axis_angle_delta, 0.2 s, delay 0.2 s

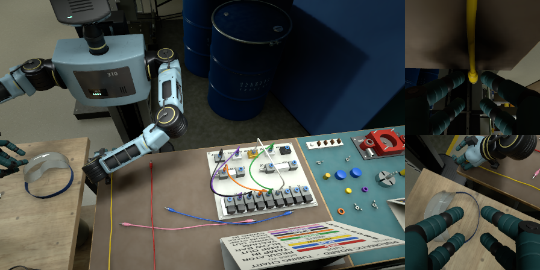R 422 -245 1138, -18 39 -90, 91 42 0, 19, tips 18 -17 131, 19 17 131, -19 17 131, -19 -17 131. L 282 -49 891, -71 -2 -71, 3 -100 0, 18, tips 19 17 131, 19 -17 131, -19 -17 131, -19 17 131. Base. Camera 853 233 1786, -56 11 -82, 16 99 3

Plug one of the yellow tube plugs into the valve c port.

right position: 0.0 0.0 0.0; index: 0.0 0.1 0.0; middle: 0.0 0.1 0.0; ring: 0.0 0.0 0.0
left position: -1.1 -0.1 -0.6; gripper: 1.7; thumb: 0.0 0.0 0.0; index: 0.0 0.0 0.0; middle: 0.0 0.0 0.0; ring: 0.0 0.0 0.0
base: 0.0 0.0 0.0
